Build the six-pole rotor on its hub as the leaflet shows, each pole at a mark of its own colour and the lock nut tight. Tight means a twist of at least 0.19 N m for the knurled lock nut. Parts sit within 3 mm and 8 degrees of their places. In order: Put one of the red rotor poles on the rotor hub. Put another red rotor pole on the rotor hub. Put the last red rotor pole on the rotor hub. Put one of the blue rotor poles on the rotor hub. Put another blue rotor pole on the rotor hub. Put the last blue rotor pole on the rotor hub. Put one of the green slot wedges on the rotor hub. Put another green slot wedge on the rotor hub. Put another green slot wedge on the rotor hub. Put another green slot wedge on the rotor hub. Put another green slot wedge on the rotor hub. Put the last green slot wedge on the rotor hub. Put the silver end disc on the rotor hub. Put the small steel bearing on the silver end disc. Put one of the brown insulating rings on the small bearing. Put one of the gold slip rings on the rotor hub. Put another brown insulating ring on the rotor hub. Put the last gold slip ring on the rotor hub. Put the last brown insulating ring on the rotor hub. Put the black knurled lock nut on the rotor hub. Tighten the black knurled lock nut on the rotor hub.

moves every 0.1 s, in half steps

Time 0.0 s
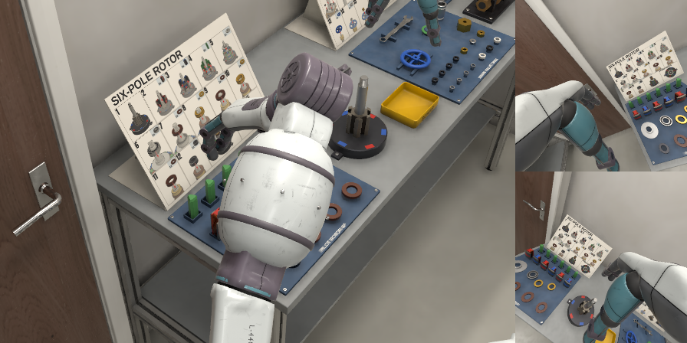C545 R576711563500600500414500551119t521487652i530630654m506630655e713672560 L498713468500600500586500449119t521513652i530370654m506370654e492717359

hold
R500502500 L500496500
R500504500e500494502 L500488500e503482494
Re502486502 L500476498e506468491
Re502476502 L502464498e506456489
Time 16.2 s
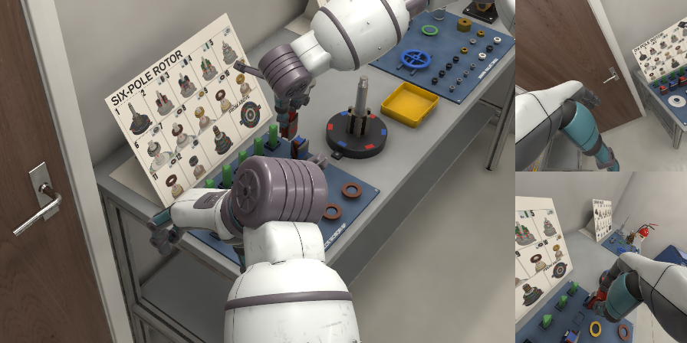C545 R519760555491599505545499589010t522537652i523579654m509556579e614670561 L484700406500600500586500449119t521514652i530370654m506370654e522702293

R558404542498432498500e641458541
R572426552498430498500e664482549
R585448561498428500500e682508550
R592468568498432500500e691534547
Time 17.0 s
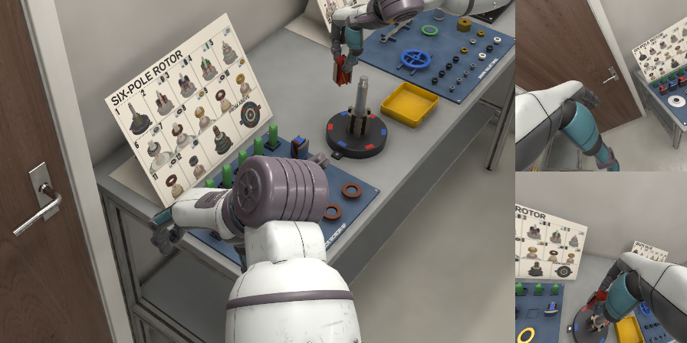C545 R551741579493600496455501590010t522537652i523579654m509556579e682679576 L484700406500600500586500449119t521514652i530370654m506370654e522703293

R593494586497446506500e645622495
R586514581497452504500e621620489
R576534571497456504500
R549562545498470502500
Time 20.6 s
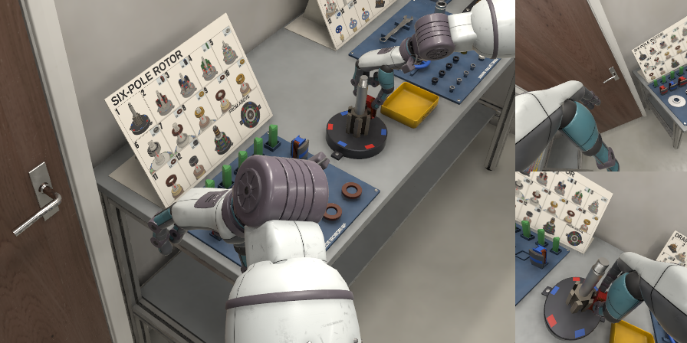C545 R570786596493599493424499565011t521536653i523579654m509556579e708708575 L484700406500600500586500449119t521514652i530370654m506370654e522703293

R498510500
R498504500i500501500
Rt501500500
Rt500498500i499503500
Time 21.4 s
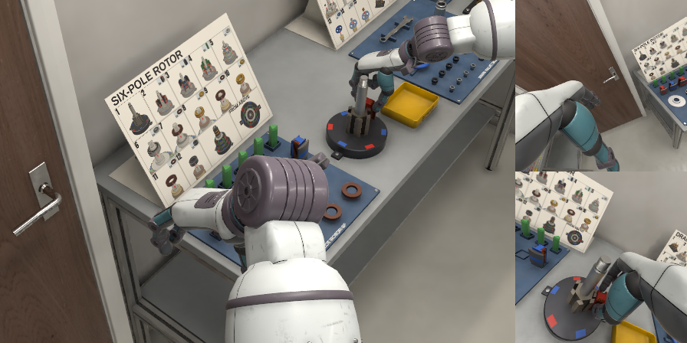C545 R570787596492599493424498565018t521531653i523584655m509555581e707708575 L484700406500600500586500449119t521514652i530370654m506370654e522703293

Ri500501500m500498509
R500484500i500501500m500498506
R500458502i500501500m500499504
R500422502m500500503
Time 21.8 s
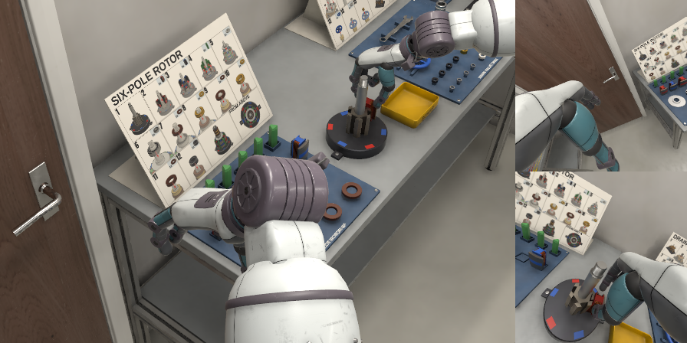C545 R570782596492599493424498565019t521530653i523586655m509553589e708708575 L484700406500600500586500449119t521514652i530370654m506370654e522703293

R500392498m500502504
R497370495500496500500m500501502e509478495 Le498500500
R495366495502492500500m500501502
R477386482504480501500
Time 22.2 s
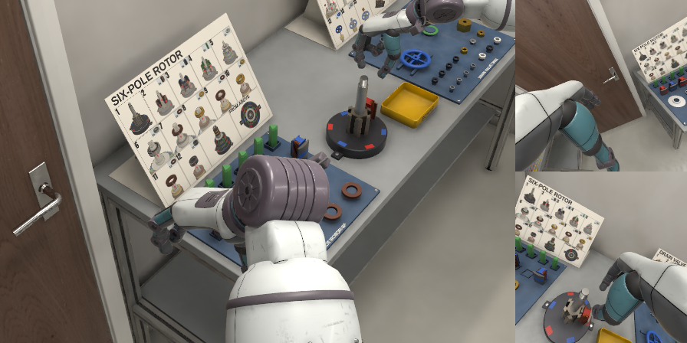C545 R569757595491599494422497562020t521530653i523586655m509554592e710705574 L484700406500600500586500449119t521514652i530370654m506370654e522702293

R452430458506466501500
R425470435506454501500e445470515
R411500423508448501500e430466519
R402514417508448503500e420466519
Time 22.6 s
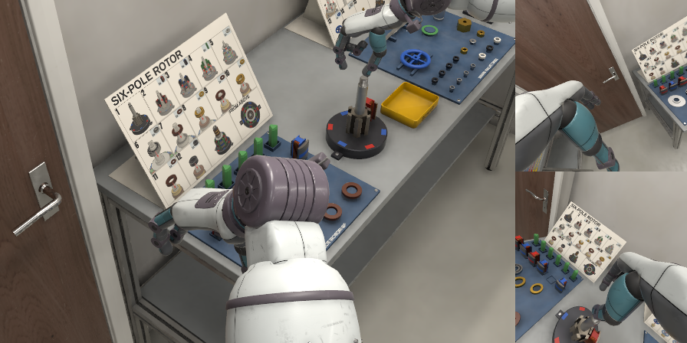C545 R555751582493600497406494534020t521530653i523586655m509554593e701699576 L484700406500600500586500449119t521514652i530370654m506370654e522703293

R401520413508450503500e414470518
R403520411508452503500e402474516
R403520409508452501500e396476513
R401520411508450501500e389482510
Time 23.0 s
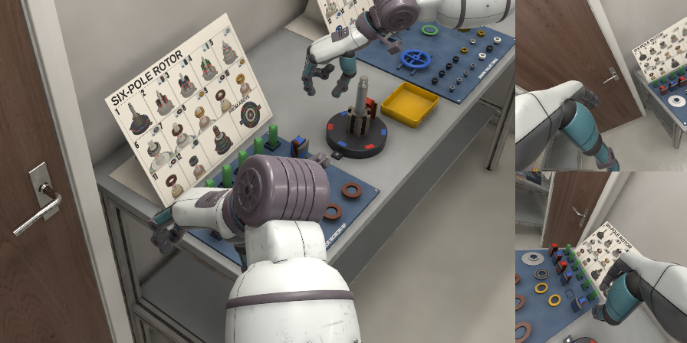C545 R536755565492600500400492501020t521530653i523586655m509554593e682694579 L484700406500600500586500449119t521514652i530370654m506370654e522703294

R401526411508446501500e388486506
R403528413508440501500e382494501 Le505494497
R406534416510434502500
R410538420510434500500
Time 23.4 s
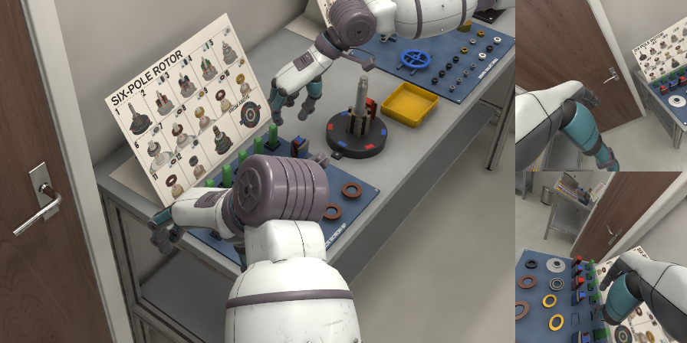C545 R517761547491600504409494459020t521530653i523586655m509554593e658692579 L484700406500600500586500449119t521514652i530370654m506370654e522702293

R415550423510440500500e378534488
R419558428508450499500e380532480
R422574431506460499500e390542478 Le498500500
R436578443506468499500e405544476
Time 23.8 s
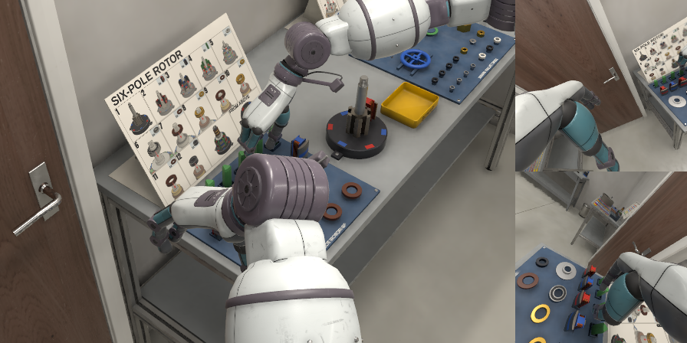C545 R501773533491599506427498431020t521530653i523586655m509554593e633698576 L484700406500600500586500449119t521514652i530370654m506370654e522702293

R463588464504472499500e432554483
R480554487504480501500
R496532497
hold
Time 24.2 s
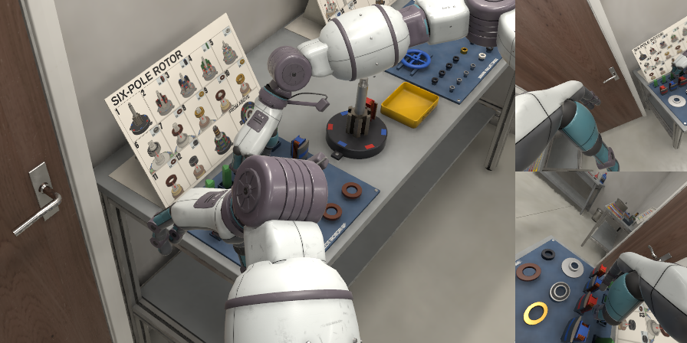C545 R497783530491599508436500423020t521530653i523586655m509554593e623706573 L484700406500600500586500449119t521514652i530370654m506370654e522702293

R502498500500500502500
hold
hold
R500526500
